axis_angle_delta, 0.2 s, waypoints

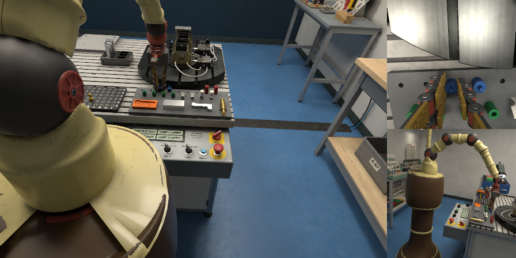R 667 -211 938, 0 0 -100, -23 -97 0, 18. Base. Camera -250 -154 1505, 72 -18 -67, -21 -98 4

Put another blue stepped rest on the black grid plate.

position: 0.0 0.1 0.6; rotation: -0.52 -0.85 0.05 0.1; gripper: 0.0
base: 0.0 0.0 0.0
